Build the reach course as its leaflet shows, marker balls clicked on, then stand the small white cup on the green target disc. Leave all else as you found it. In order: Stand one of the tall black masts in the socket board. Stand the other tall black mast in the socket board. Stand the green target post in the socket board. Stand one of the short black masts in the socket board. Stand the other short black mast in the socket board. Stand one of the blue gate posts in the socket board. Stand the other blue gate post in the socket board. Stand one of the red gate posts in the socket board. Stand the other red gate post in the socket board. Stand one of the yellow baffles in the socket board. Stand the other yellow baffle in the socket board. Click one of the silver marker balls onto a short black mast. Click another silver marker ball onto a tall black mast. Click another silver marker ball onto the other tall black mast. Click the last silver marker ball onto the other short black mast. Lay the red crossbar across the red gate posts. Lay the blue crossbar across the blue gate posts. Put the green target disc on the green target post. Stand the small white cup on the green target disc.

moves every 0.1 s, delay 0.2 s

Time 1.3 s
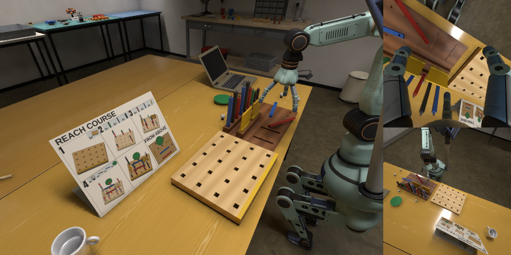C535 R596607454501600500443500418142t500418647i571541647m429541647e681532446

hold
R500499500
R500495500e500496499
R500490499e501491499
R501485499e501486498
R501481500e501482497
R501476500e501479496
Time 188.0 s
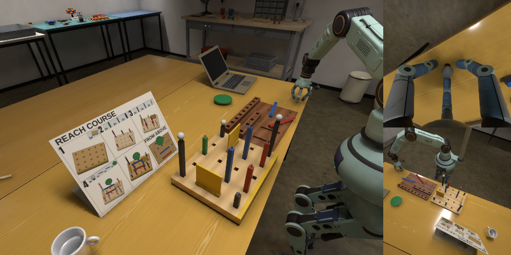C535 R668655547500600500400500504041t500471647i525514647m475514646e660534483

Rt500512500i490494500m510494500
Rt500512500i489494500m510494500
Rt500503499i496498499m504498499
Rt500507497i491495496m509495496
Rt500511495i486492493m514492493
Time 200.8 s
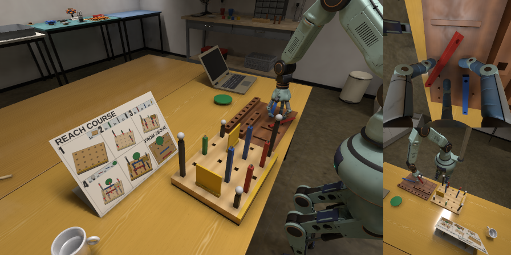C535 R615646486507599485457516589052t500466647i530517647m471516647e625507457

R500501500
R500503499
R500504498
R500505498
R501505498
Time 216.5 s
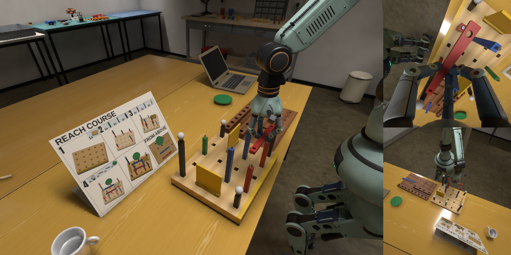C535 R557605386507600495420508560012t500480646i507509642m493509642e618485400

hold
hold
hold
hold
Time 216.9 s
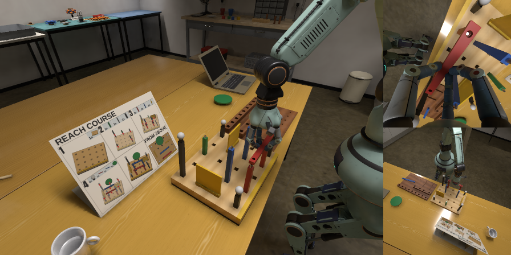C535 R557612385507600494420509559012t500480646i507509642m493509642e614487399

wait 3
R498502499502501500500
R497504499503501499500
R498505500
R500505500
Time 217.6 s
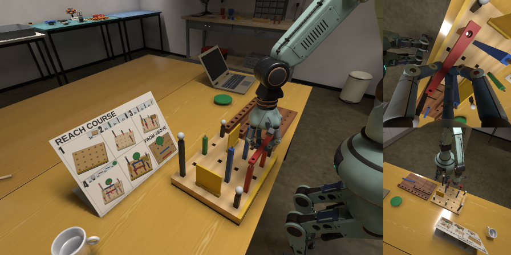C535 R557612385507600496420508560012t500480646i507509642m493509642e613488399

R501505500
R500504500
R499504500
R500505500
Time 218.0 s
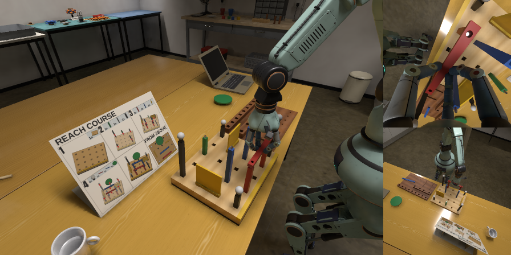C535 R557614385507600497420508560012t500480646i507509642m493509642e611489399

R500505500
R500504500
R500504500
R500504500
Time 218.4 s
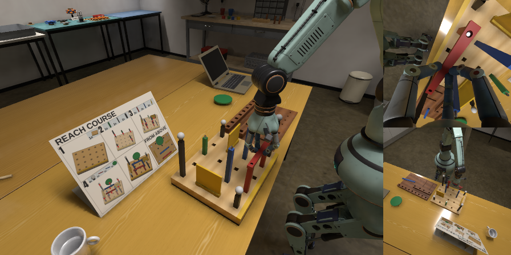C535 R557617384508600497420508560012t500480646i507509642m493509642e610490398

hold
R500501500
R500500500
hold
hold
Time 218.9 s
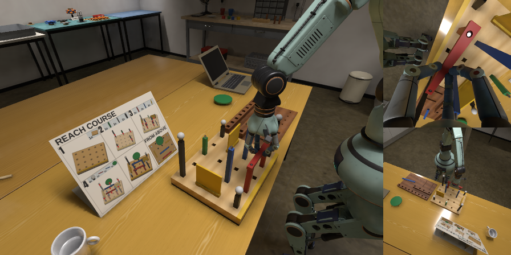C535 R557618384507600497420508560012t500480646i507509642m493509642e609490398

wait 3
Rt500511495i496494497m503494497
Rt500502498i506500501m494500501
Rt500492500i516506504m484506504
Rt500489500i520508504m481508504
Rt500488500i519507503m482507503
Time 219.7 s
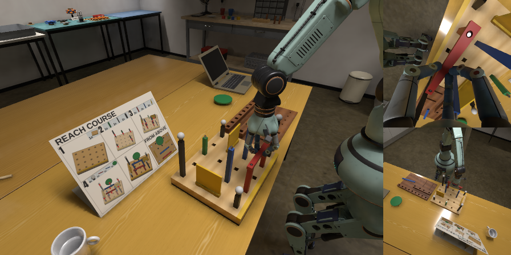C535 R557617384507600497420508560013t500479646i507509642m492509642e609490398

Rt500494500i510503501m491503501
Ri503501500
hold
R500494500
